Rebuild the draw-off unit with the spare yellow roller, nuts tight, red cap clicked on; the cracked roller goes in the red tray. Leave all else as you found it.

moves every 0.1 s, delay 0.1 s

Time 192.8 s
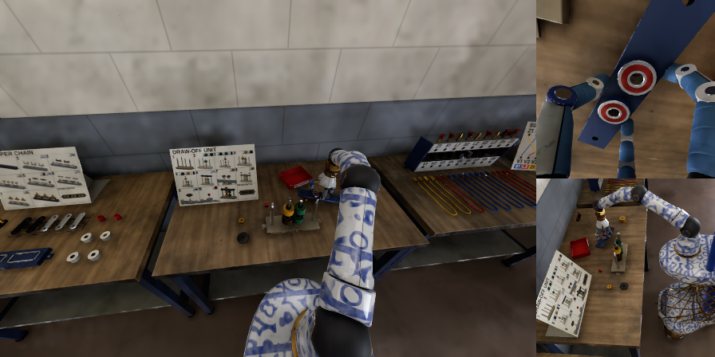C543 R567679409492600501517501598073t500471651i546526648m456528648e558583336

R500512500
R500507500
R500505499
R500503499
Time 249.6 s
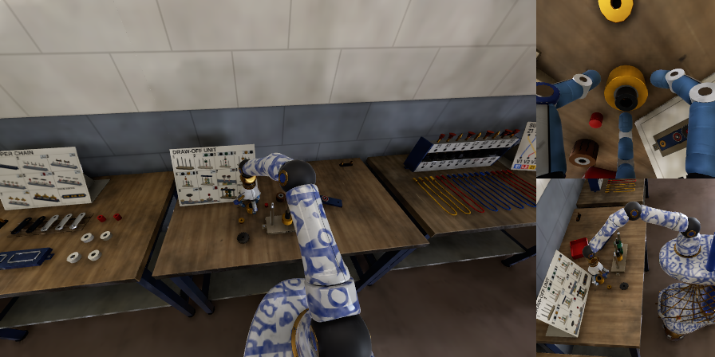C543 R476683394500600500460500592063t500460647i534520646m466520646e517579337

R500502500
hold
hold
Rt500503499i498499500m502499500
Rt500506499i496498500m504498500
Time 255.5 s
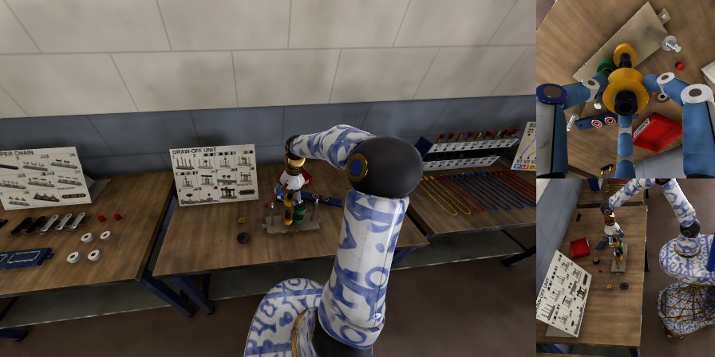C543 R520641373500600500456500590044t500470646i526515646m474514646e540542302

R500505500
R500500501
R500496501
hold
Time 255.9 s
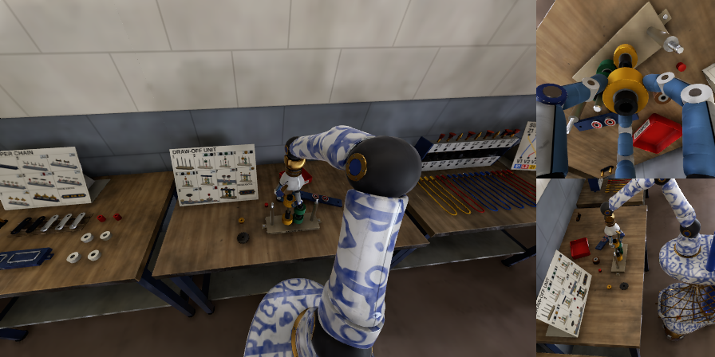C543 R520642373500600500456500590044t500469646i526514646m474514646e540542303

hold
hold
hold
R500498500
R500497499
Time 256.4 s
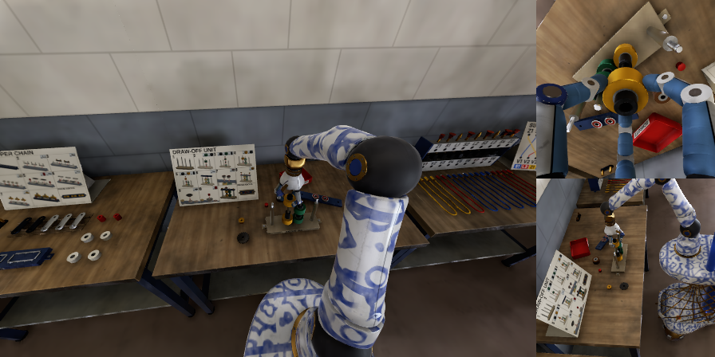C543 R520642373500600500456500590044t500469646i526514646m474514646e540542302

hold
hold
hold
R500501500
R500502500
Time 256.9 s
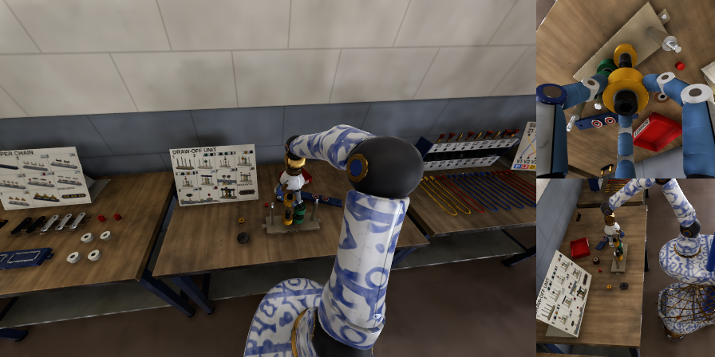C543 R520641372500600500456500590044t500470646i526515646m474515646e540542302

R500503500
R500503500
R500502500
hold
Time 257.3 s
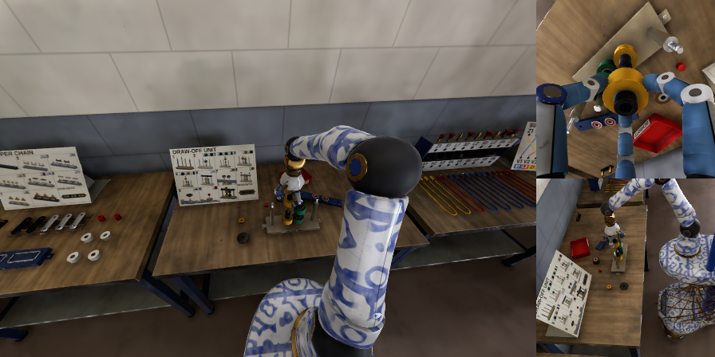C543 R520642372500600500456500590044t500469646i526515646m474515646e540542303

hold
hold
R500506500
R500512500
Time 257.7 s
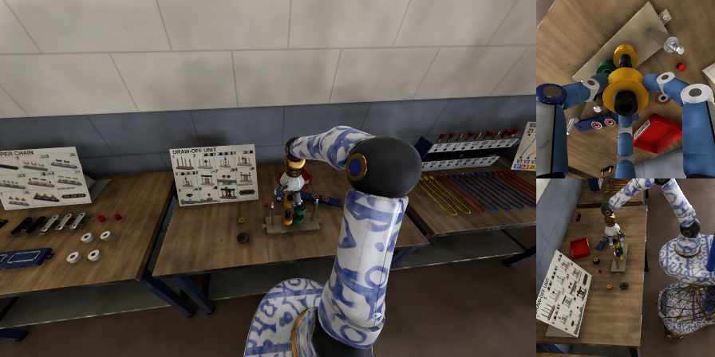C543 R520644372500600500456500590044t500469646i526515646m474515646e540543303

R500516500i492494497m509494496
R500518500
R500520500
R500519500
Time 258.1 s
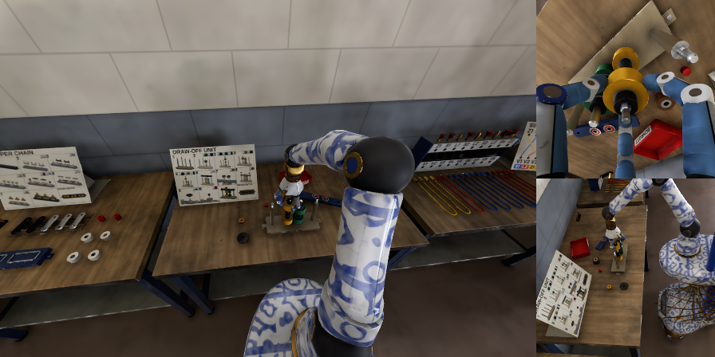C543 R520651372500600500456500590044t500469646i526514646m474515646e541545307

R500516500
R500512500
R500508500
R500505500
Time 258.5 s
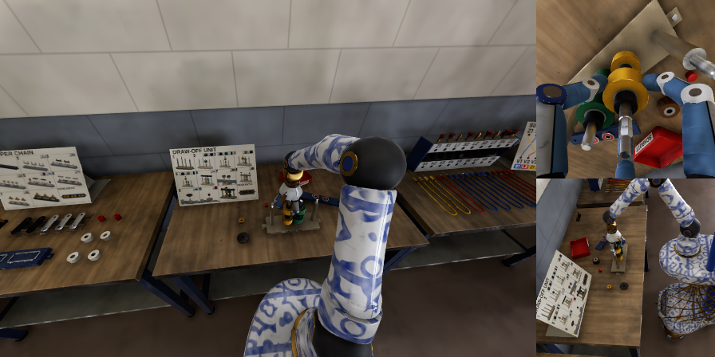C543 R520657372500600500456500590044t500469646i526514646m474514646e541546309

R500503500
R500501500
hold
hold
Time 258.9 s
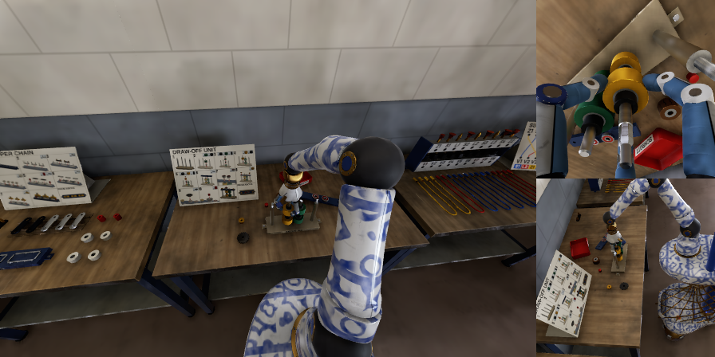C543 R520658372500600500456500590044t500469646i526514646m474515646e541547310

R500500500t500507498i493496498m506495498
Rt500502499i498499499m502498499
Rt500499500i501500500m499500500
Rt500499500i501500500m499501500
R500498500t500498500i502501500m499501500
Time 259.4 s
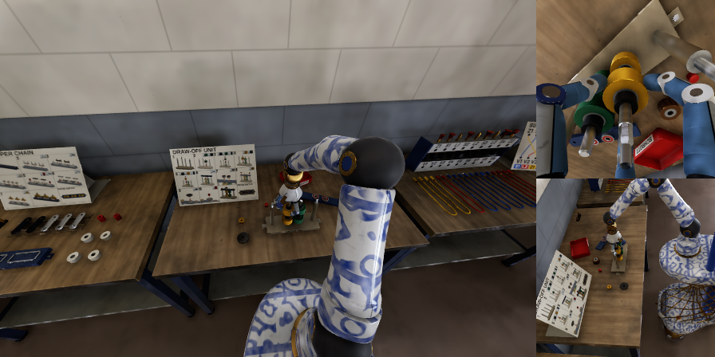C543 R520658372500600500456500590047t500468646i527515646m473515646e541547310

R500496500t500498500i502501500m498501500
R500490500t500494500i505503500m495503500
R500482499t500489500i510506500m490506500
R500471499t500485500i514508500m486508500
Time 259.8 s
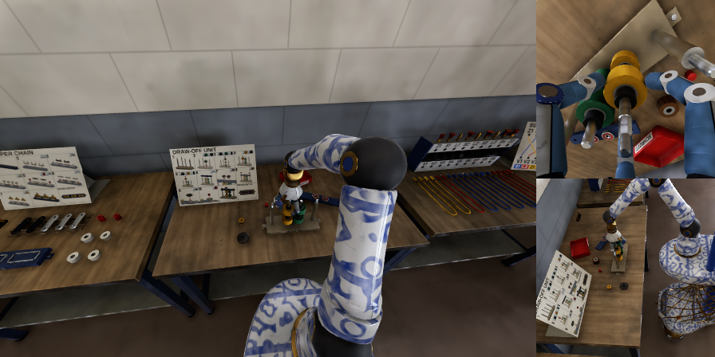C543 R520653372499600500456499590058t500462646i532518646m469518646e541545307

R501463500t500483500i516510500m484510500
R501459500t500482500i517510500m483510500
R501460501t500481500i517510500m483510500
R507466510500505500500t500483500i515509500m484509500
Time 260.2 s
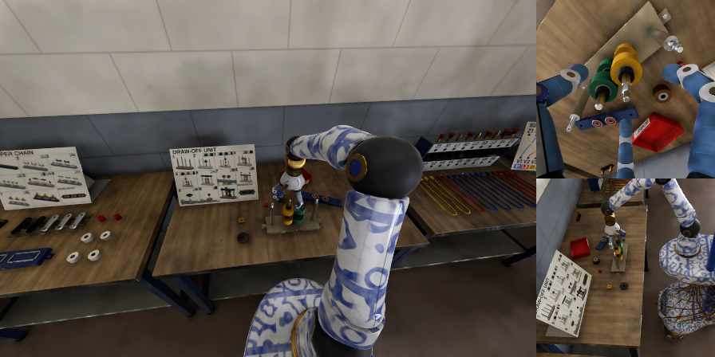C543 R520637373500600501456499590101t500441647i551529647m450529647e540541300

R516476519499510500500
R525489529499515500500
R530498535500518500500
R531507536500520500500
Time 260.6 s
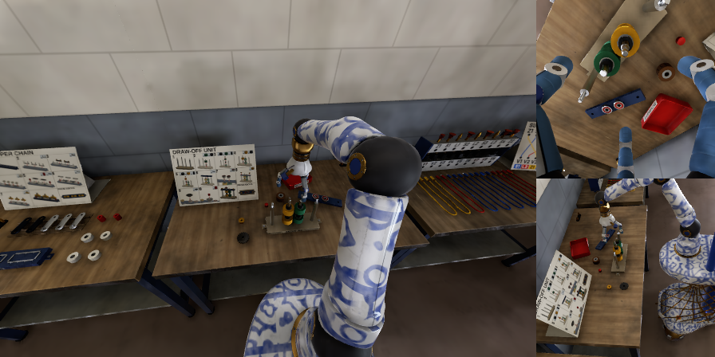C543 R529631383499600500475500597124t500430647i560535647m439535647e542545306

R529515534500520499500
R526526531501521499500
R523534528501520499500
R520535524501518500500
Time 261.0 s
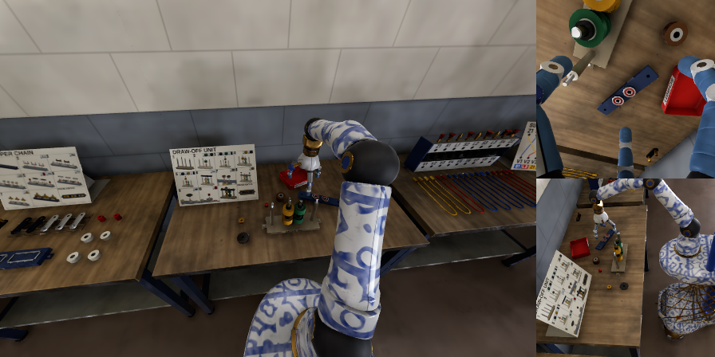C543 R540640397500600499504501600124t500430647i560535647m439535647e545554319

R517530520501516500500
R513522514501512499500
R508514509501508499500
R504508505
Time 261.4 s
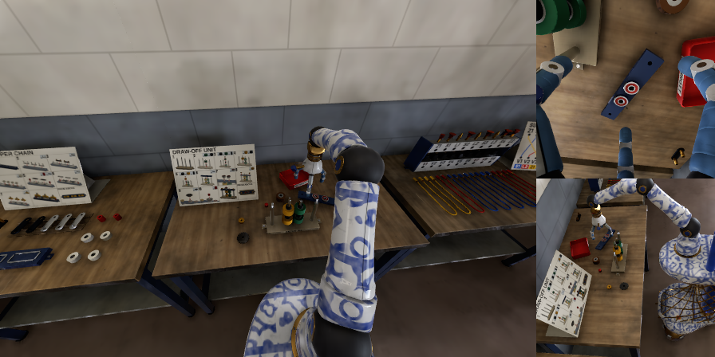C543 R546650403500600500522500597124t500430647i560535647m439535647e547562326

hold
hold
hold
R507502502500499501500
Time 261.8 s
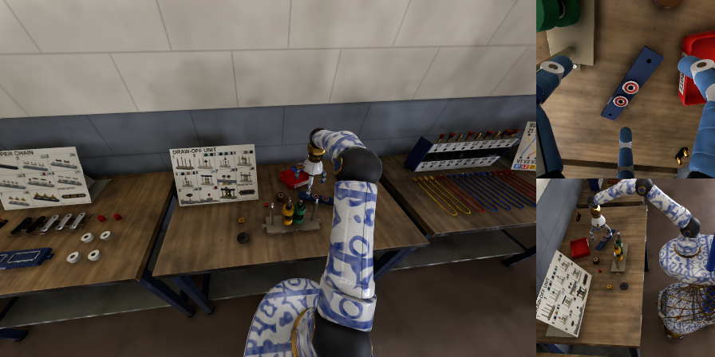C543 R546651404500600500523500597124t500430647i560535647m439535647e547562326

R516505504500499502500
R528509507501498503500
R536511510501497504500e525518506
R538514510501497504500
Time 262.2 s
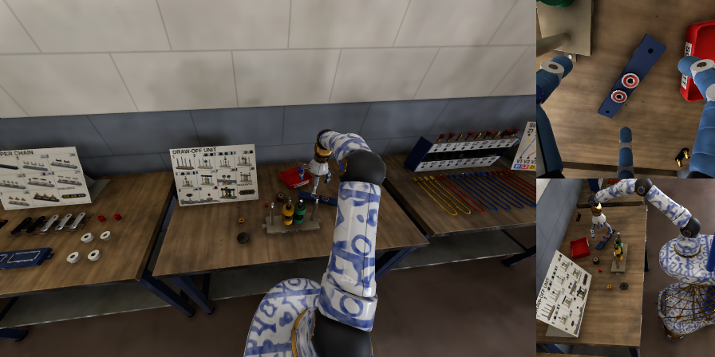C543 R557654407496600501520500598124t500430647i561535647m439535647e554568329

R534516509501498504500
R523521506
R512526503501499501500
R504530502
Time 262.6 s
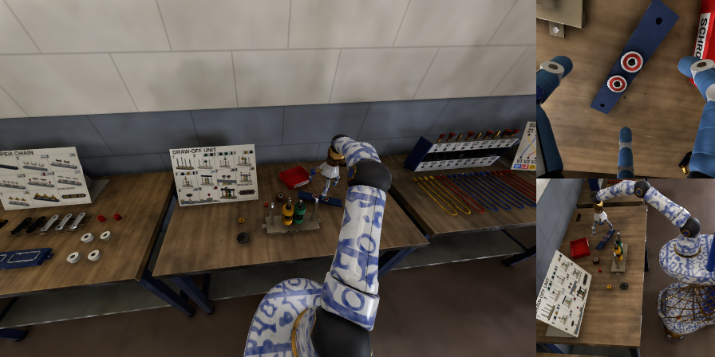C543 R567663409492600501518501598124t500430647i561535647m439535647e560576332

R501531501
R500531500
R500529500
R500526500
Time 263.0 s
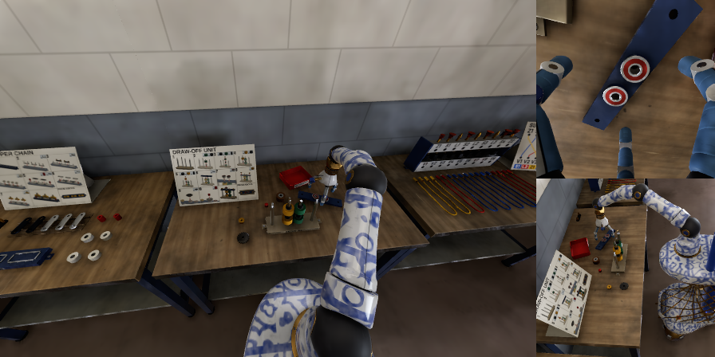C543 R567676410492600501517500598124t500430647i561535647m439535647e561582334

R500522500
R500517500
R500511500
R500506499
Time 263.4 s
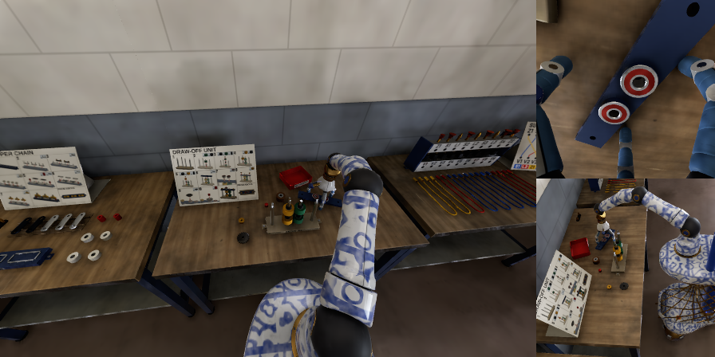C543 R567684410492600501517500598124t500430647i561535647m439535647e562586336

hold
hold
hold
Rt500510500i491495500m509495500
Rt500529502i486492501m514492501
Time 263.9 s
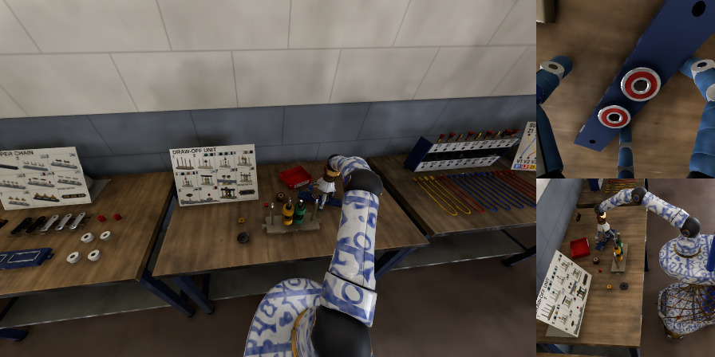C543 R567684410492600502518500598122t500431647i560535646m440534647e562586336

Rt500530502i483490501m514492501
Rt500528500i481487500m511494500
Rt500526497i482486499m509495499
Rt500520497i483486497m508495498
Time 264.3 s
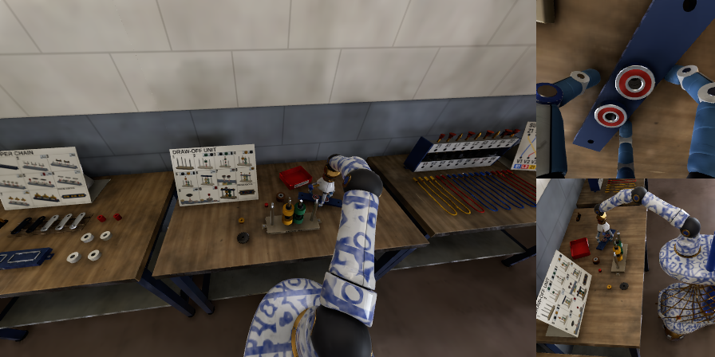C543 R567684410492600502518500598072t500466648i540524647m455526647e562586336

Rt500517498i489489497m503498500
Rt500524494i495490497m501497500
Rt500527492i502491498m499497501
Rt500529488i508492498m498494500
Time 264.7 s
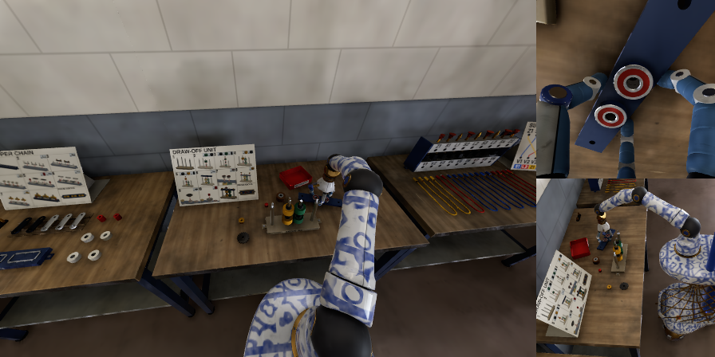C543 R567684409492600501518500598068t500471649i538526646m458529646e562586336

R500500501t500531486i512490499m496490501
Rt500530485i514490499m494485500
Rt500530485i514489500m496484500
hold
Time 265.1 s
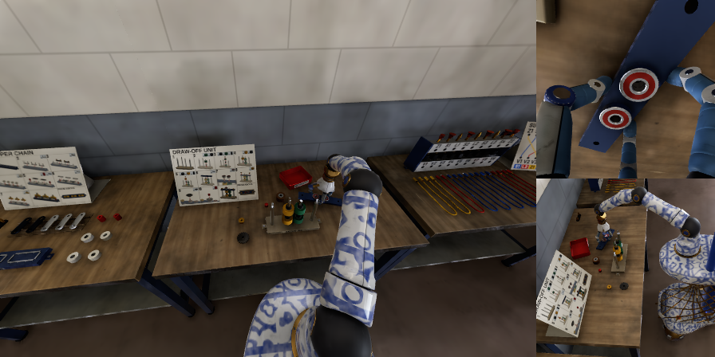C543 R567684410492600501517500598074t500476648i548531646m457532647e562586336

hold
R500493500
R500485500
R500477500
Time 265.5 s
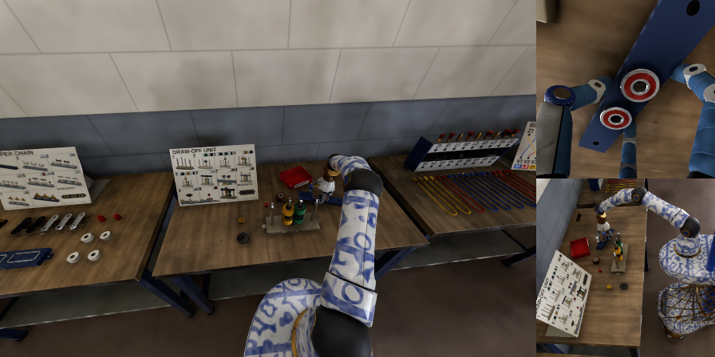C543 R567682409492600502517500598076t500476647i550531646m457532647e562584335

R500472499
R500470500
R500470500
R500470500
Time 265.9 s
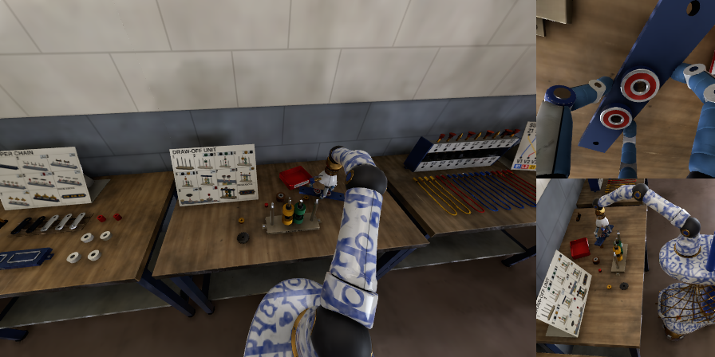C543 R567670410492600502518500598076t500476647i551531646m456533647e561579333

R500471499
R499471499
R497471498500499500500
R492469493500497499500
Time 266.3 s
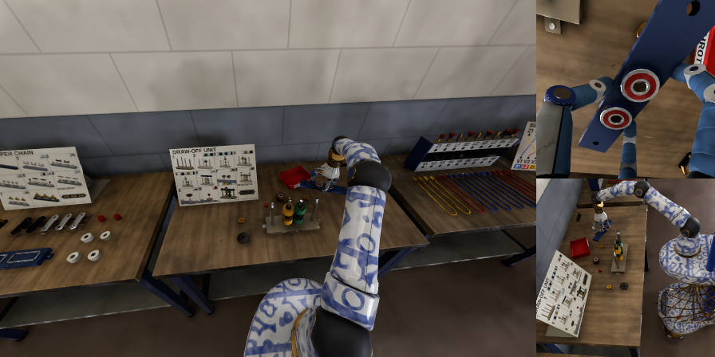C543 R567659409492600502517500599076t500476647i551531646m456533647e560574330

R487466488500496499500
R481465483500495499500
R477466479500494499500e491470479
R475467478500494498500e490471477
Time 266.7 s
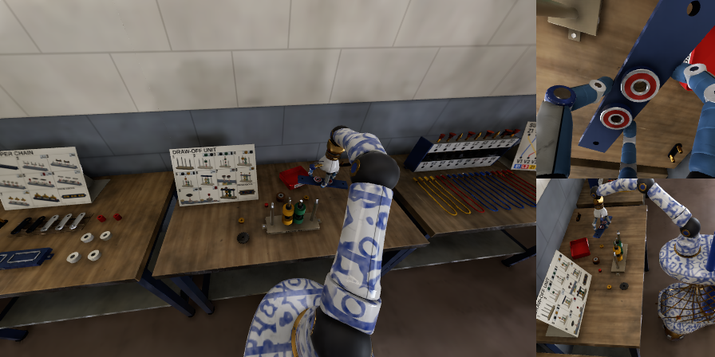C543 R559645403494600502510499600076t500476647i551532646m456533647e556562323

R475468477500494498500
R473471476499494498500
R470475474499494499500
R468481472499494499500
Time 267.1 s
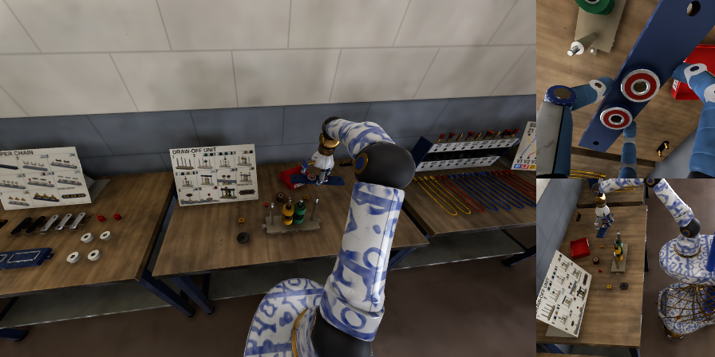C543 R548633393497600501501499600077t500476647i551532646m456533647e550550312

R467487471499494499500
R467493470499494498500
R467497471499494498500
R471499474499495499500
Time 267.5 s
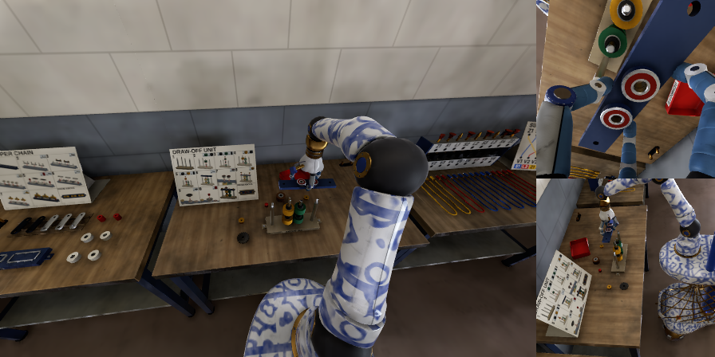C543 R534630380499600501492499600077t500476647i552532646m456533647e543542302

R477500479499496500500
R484504486499497500500
R490509492
R495512496500499500500
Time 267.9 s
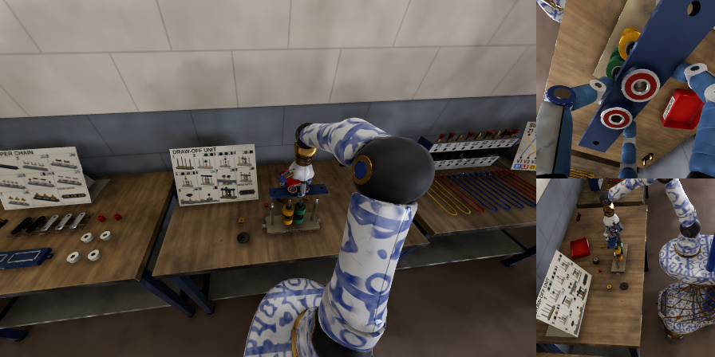C543 R527632374500600500488500599077t500477647i552532646m456533647e540540299

R499511498
hold
hold
R500499500
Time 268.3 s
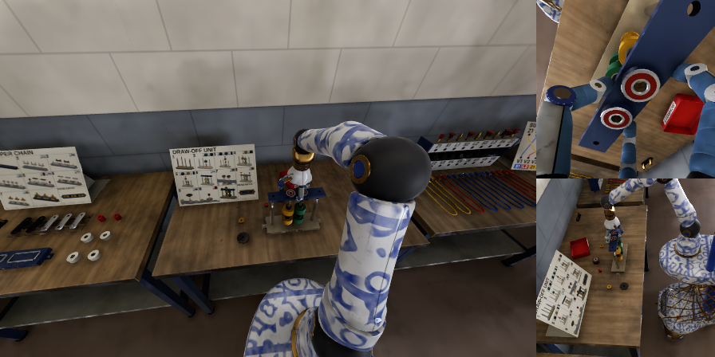C543 R526636373500600500487500599077t500477647i552532646m456533647e540541299

hold
hold
hold
R500499497
R500501495
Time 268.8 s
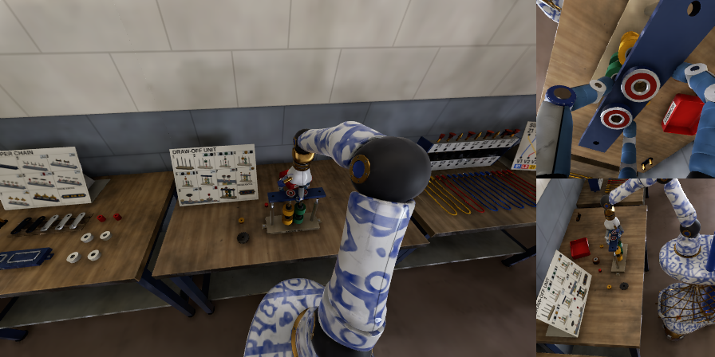C543 R526636373500600500487500599077t500477647i552532646m456533647e540541299

R500504496
R500505499
R500506500
R501506500
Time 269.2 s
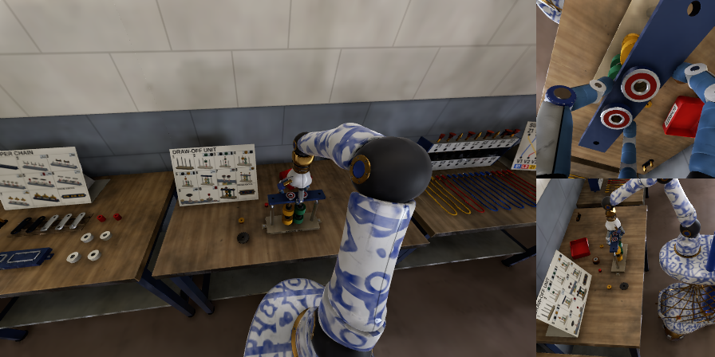C543 R526639372500600500487500599077t500477647i552532646m456533647e540541299

R501506500
R500506500
R500505499
R500503499
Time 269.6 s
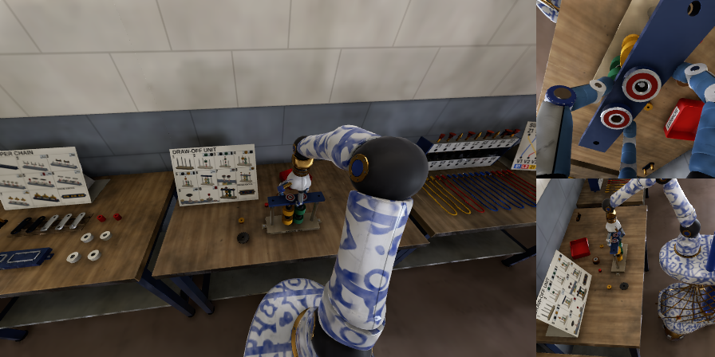C543 R526642372500600500487500599077t500477647i552532646m456533647e541541301

R500503500
R500503500
hold
hold
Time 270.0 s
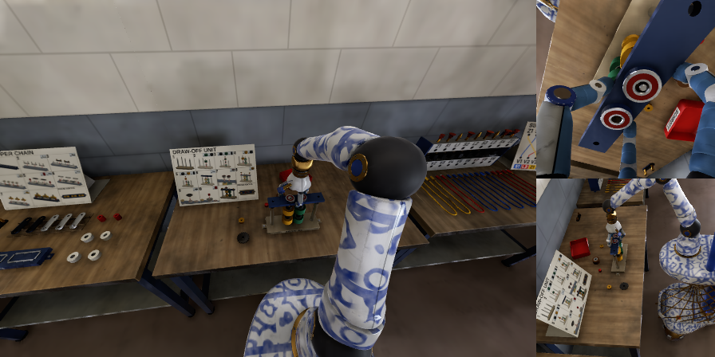C543 R526643372500600500487499599077t500477647i552532646m456533647e541542301

R500498500
R500495500
R500495499
R499496498
R499500499
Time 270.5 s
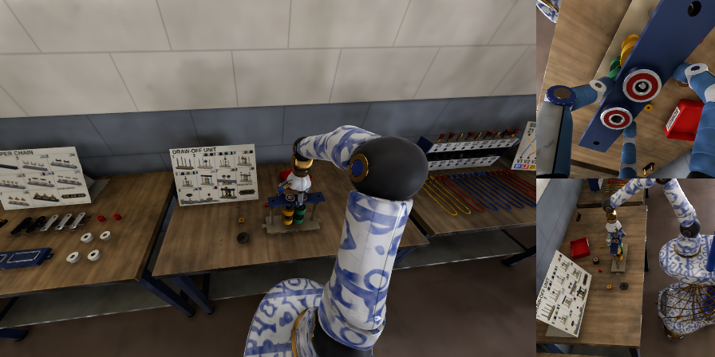C543 R526642372500600500487500599077t500477647i552532646m456533647e541541300

R500502499
R500503499
R500502500
R500501500
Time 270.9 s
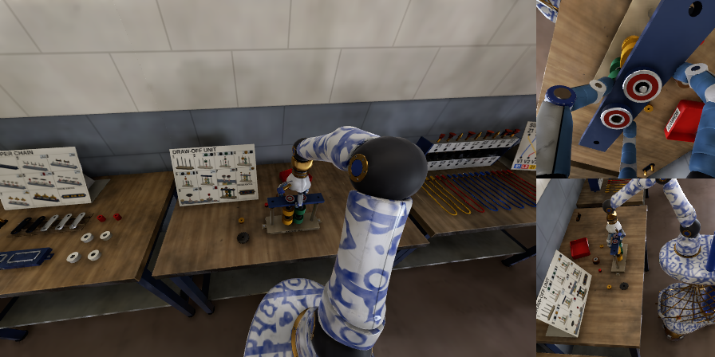C543 R526643372499600500487500599077t500477647i552532646m456533647e541541301

hold
hold
R500496499
R500493499
R500493500500502499500
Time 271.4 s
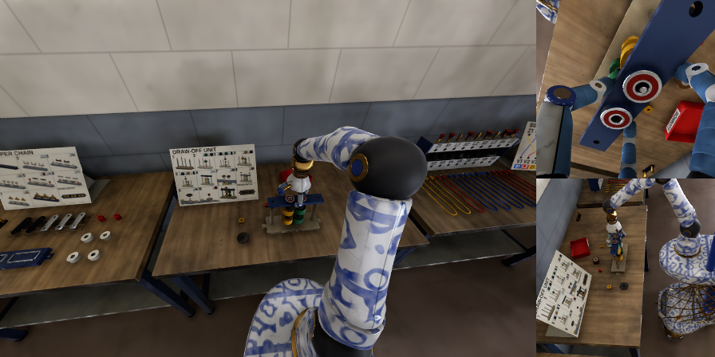C543 R526643371499600500487500599078t500477647i553532646m456533647e541541300

R500496501
R500500501
R500502501
R500503500
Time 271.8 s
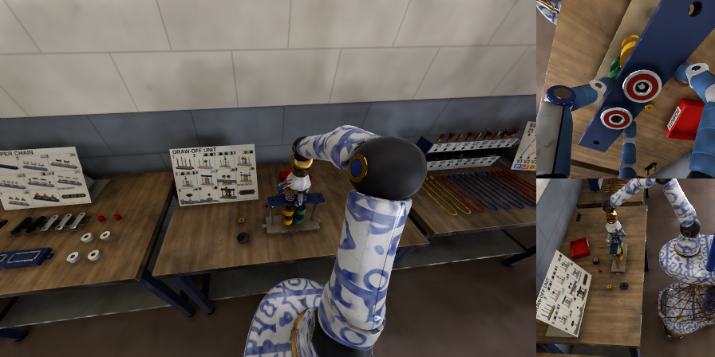C543 R526642372500600500489500599078t500477647i553532646m456533647e540541301

R500503500
hold
R500499499500501500500
hold
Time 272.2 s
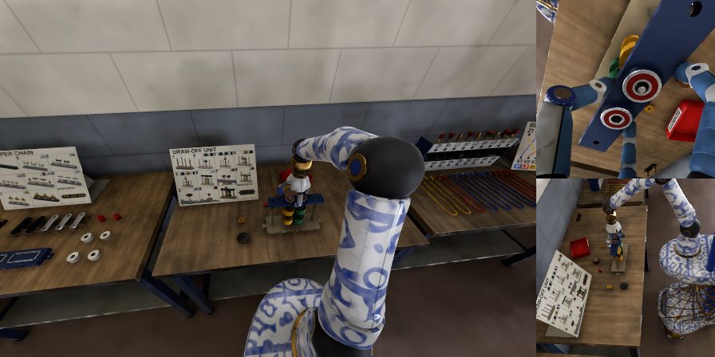C543 R526644372500600500489500599078t500477647i553532646m456533647e541542302

hold
R500503500
R500508500
R500510500
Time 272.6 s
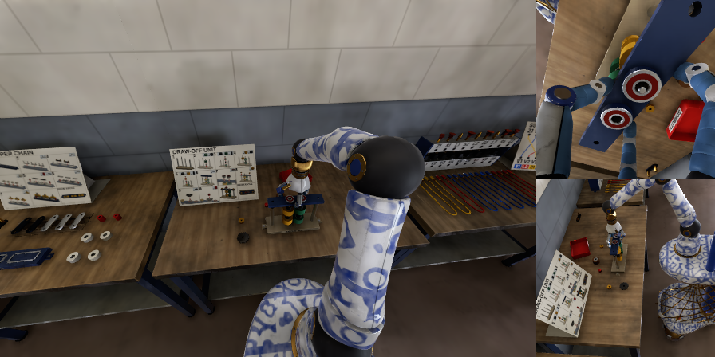C543 R526645372500600500490500599078t500477647i553532646m455533647e541542303

R500509500
R500507499
R500505500
hold
